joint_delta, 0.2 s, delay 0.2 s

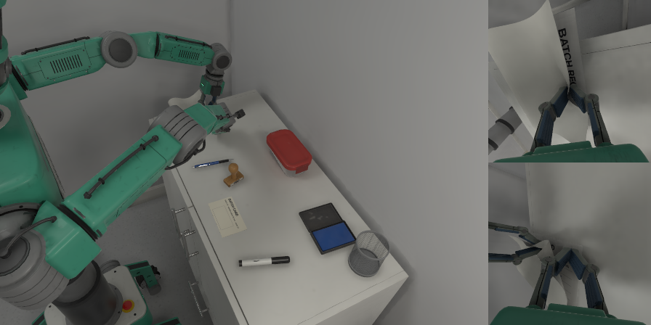R joints 97 -20 28 49 18 -20 23, 634 171 834, 26 62 -74, -27 -69 -67, 0. L joints 95 2 21 31 -22 -83 -89, 645 261 844, -29 4 -96, 95 -14 -29, 3. Torso joints 311. Base. Camera 161 -704 1709, 38 56 -73, 83 -56 1

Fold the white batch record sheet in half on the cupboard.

R497499498497499498501501 L509503499519500509504498 B500500500
